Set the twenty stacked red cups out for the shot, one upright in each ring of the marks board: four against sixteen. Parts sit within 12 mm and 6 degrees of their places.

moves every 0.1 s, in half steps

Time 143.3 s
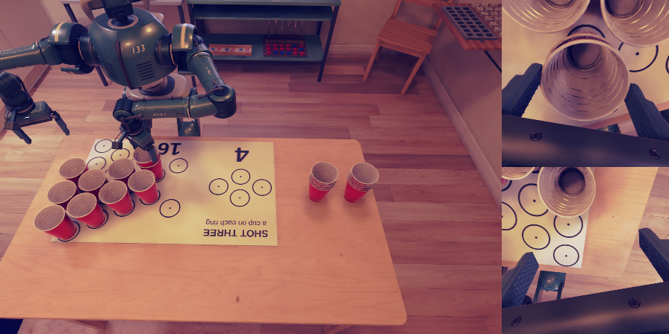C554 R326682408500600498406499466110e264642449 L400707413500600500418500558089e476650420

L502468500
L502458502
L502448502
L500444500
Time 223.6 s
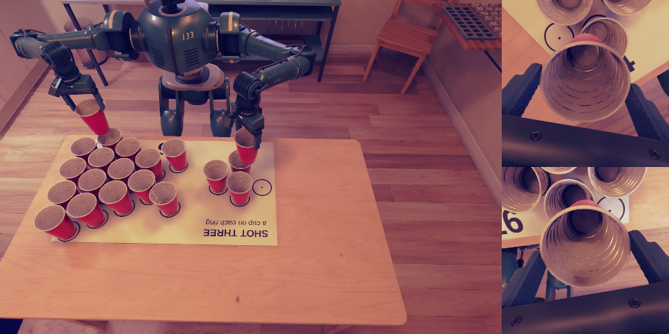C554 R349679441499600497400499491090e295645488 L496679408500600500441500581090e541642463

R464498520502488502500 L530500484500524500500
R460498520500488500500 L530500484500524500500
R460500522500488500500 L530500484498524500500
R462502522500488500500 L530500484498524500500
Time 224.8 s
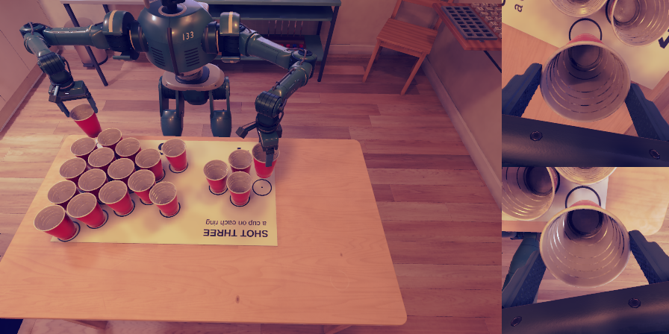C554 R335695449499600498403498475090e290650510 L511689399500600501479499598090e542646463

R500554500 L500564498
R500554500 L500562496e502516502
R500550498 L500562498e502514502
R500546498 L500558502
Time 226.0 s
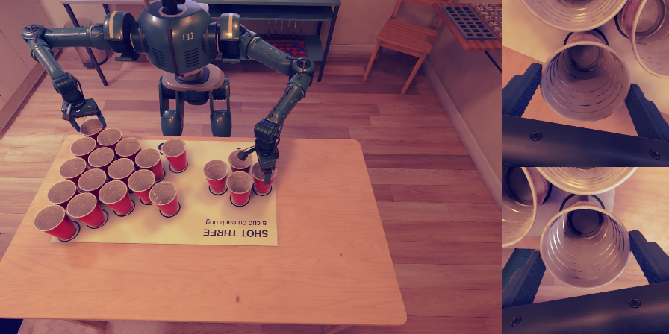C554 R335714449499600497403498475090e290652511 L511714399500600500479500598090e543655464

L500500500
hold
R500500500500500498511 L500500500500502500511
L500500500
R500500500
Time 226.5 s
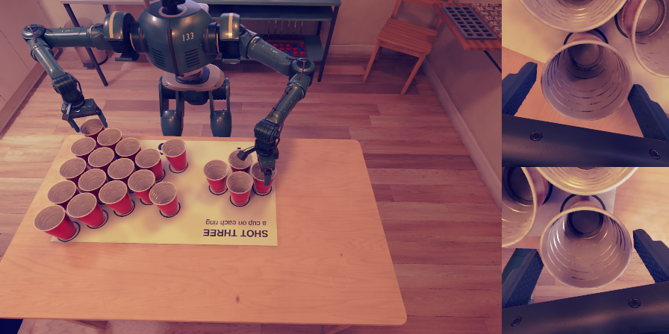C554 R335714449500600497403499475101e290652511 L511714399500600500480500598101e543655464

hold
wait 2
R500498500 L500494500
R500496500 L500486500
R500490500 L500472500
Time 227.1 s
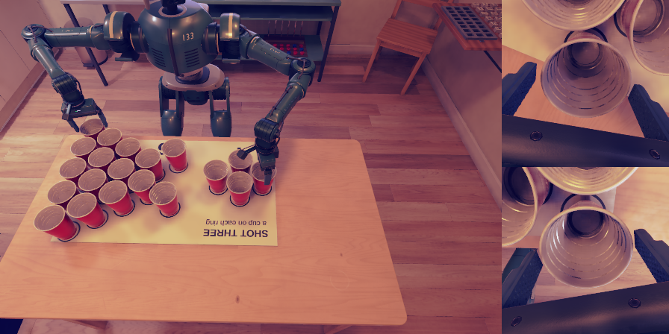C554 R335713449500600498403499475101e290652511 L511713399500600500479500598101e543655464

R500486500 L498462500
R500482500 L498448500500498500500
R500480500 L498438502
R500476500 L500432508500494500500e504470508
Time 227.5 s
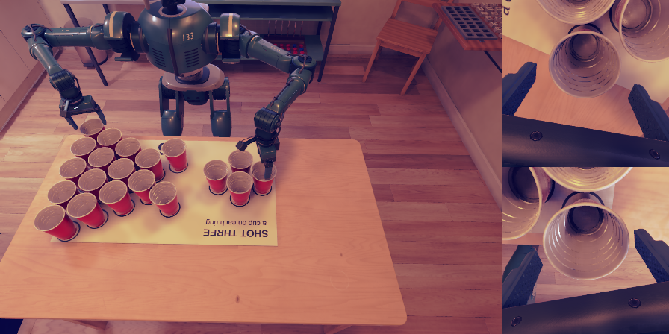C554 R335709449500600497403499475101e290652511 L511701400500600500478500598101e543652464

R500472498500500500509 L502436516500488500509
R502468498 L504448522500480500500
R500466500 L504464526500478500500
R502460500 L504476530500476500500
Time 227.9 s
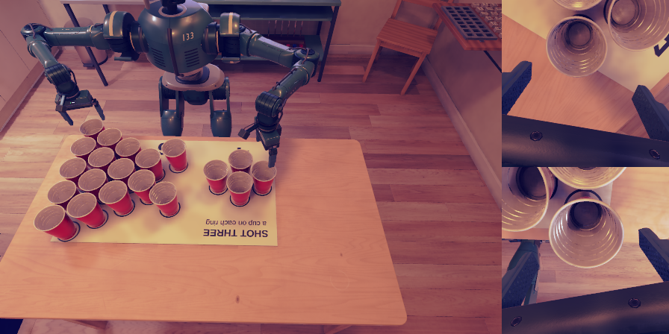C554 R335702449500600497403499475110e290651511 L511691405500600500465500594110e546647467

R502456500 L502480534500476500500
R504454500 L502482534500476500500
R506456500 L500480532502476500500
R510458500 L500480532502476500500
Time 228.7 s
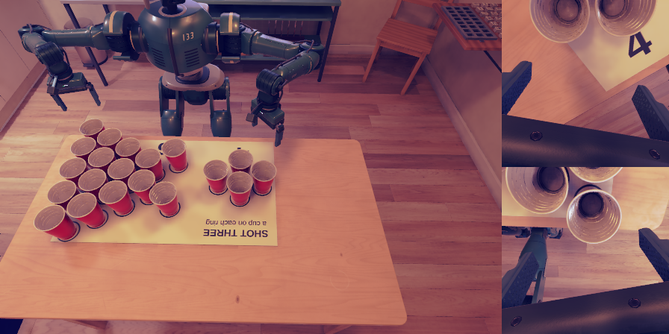C554 R339684449500600497403499475110e291650506 L511683418500600499434501575110e551646476

R512464500e502488480 L504480532502476500500
R510466500e502486482 L502480530500474500500e504492514
R510470500e504488482 L500480530500476500500e510496522
R508474500e506492484 L500484530500478500500
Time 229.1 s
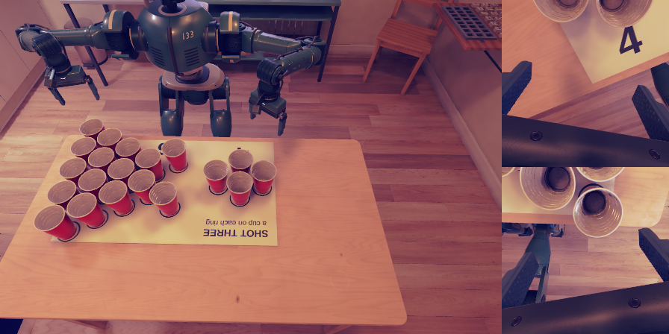C554 R341677449500600497403499475110e291647502 L511679425500600500422500562110e553645481

R506476502 L502482528500478500500
R506480502 L502484526500480502500
R506486500 L500488522500486502500
R504490498 L502492514502490500500
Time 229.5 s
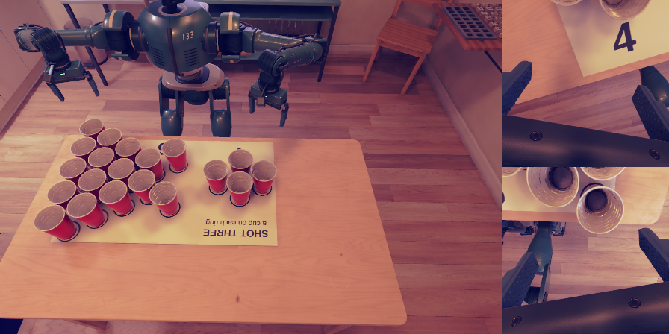C554 R342673449500600497403499475110e292646500 L511676430500600499414500552110e555645485

R502492498 L500494508502494500500
hold
hold
hold
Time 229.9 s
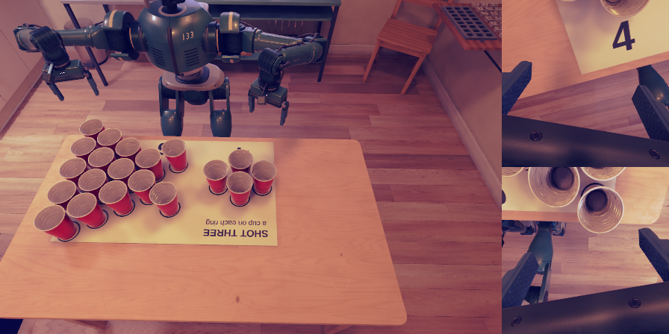C554 R342672449500600497403499475110e292646499 L511675430500600500413500550110e555645485

hold
hold
hold
hold
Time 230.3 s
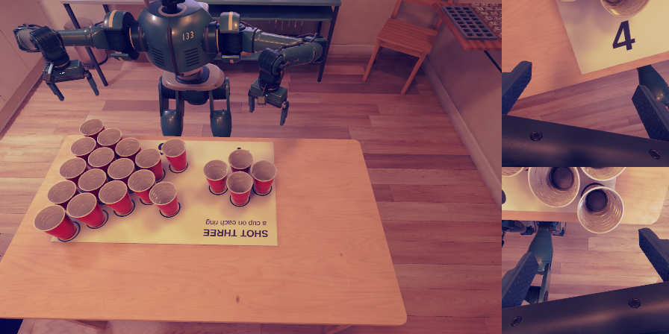C554 R342672449500600497403499475110e292646499 L511675430500600500413500550110e555645485

hold
hold
hold
hold
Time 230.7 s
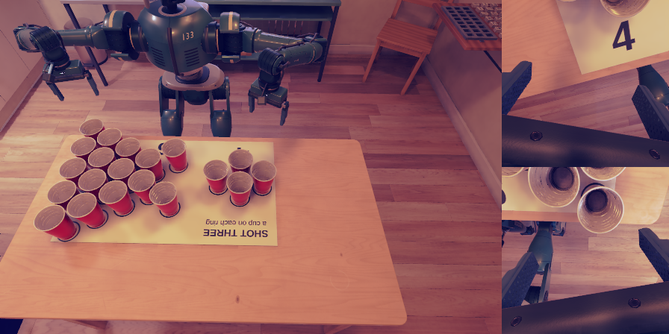C554 R342672449500600497403499475110e292646499 L511675430500600500413500550110e555645485

done
